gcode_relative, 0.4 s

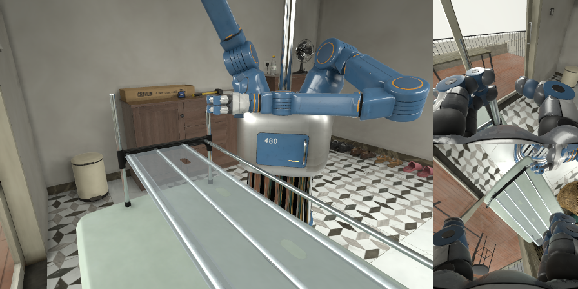R 457 -336 1324, 0 0 -100, 0 100 0, 115, tips 0 -72 116, 15 70 117, -15 70 117. L 329 -223 1013, 18 -98 1, -98 -18 -3, 24, tips 0 24 108, 15 -23 110, -13 -22 109. Camera 1096 -23 1141, -92 -22 -32, -23 97 -2

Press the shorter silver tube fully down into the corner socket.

T2 G91 G1 X0.3 Y1.1 Z14.5 A0.0 B0.0 C0.0 S34.9
T2 M100 (thumb) 0.0 8.6 0.8
T2 M100 (index) 0.1 -7.9 0.1
T2 M100 (middle) -2.9 -9.9 -1.7
